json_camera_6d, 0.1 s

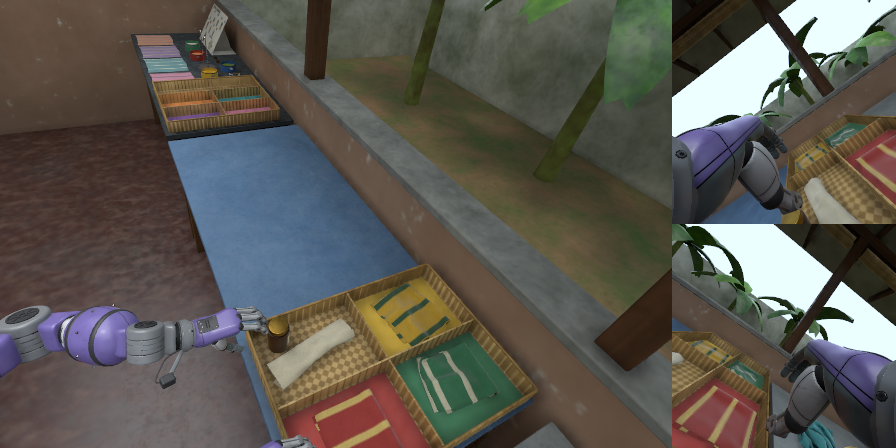R -81 436 683, 46 45 76, 77 -63 -10, 59, tips 15 10 124, 21 84 125, 4 84 125, -13 84 121. L -197 265 856, 46 46 76, -77 63 9, 60, tips 15 -9 125, 21 -84 126, 4 -84 126, -13 -84 121. Base. Camera 1025, 11 -74 -66
{"right": {"position": [-0.081, 0.436, 0.683], "rotation": [-0.434, -0.634, 0.640, 0.773, -0.627, -0.096], "gripper": 0.059, "thumb": [0.015, 0.010, 0.124], "index": [0.021, 0.084, 0.125], "middle": [0.004, 0.084, 0.125], "ring": [-0.013, 0.084, 0.121]}, "left": {"position": [-0.197, 0.265, 0.856], "rotation": [0.434, 0.633, -0.641, -0.774, 0.626, 0.094], "gripper": 0.060, "thumb": [0.015, -0.009, 0.125], "index": [0.021, -0.084, 0.126], "middle": [0.004, -0.084, 0.126], "ring": [-0.013, -0.084, 0.121]}, "base": [0.000, 0.000, 0.000]}

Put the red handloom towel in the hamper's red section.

{"done": true}
